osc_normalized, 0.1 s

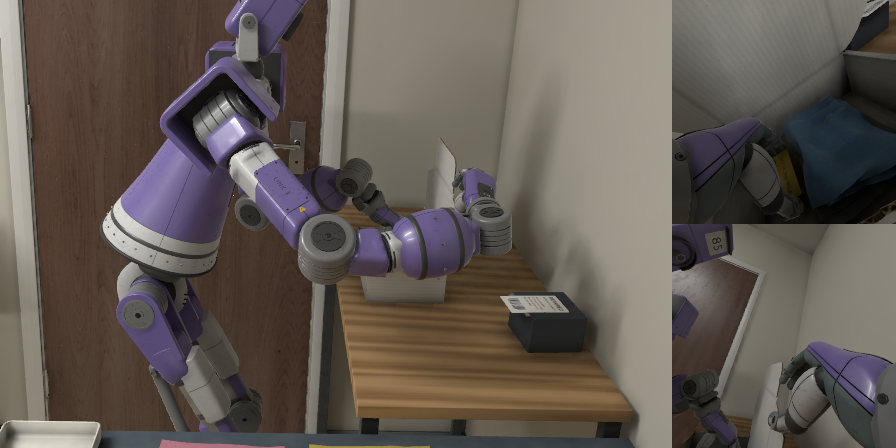R 491 -113 254, -23 83 -51, 26 55 79, 42, tips 15 18 124, 21 75 125, 4 75 125, -12 76 121. L 404 113 19, -1 0 -100, -100 -9 1, 69, tips 15 -7 124, 21 -90 125, 5 -91 125, -13 -92 121. Base. Camera 222 -1705 748, 2 94 -33, 100 0 6

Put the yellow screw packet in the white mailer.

[0.000, 0.000, 0.000, 0.000, 0.000, 0.000, 0.13, 0.000, 0.000, 0.000, 0.000, 0.000, 0.000, 0.000, 0.000, 0.000, 0.000, 0.000, 0.000, 0.000, 0.000, 0.000, 0.000, 0.000, 0.000, -0.65, 0.000, 0.015, 0.000, 0.000, -0.007, 0.000, 0.000, -0.010, 0.000, 0.000, 0.000, 0.000, 0.000, 0.000, 0.000]
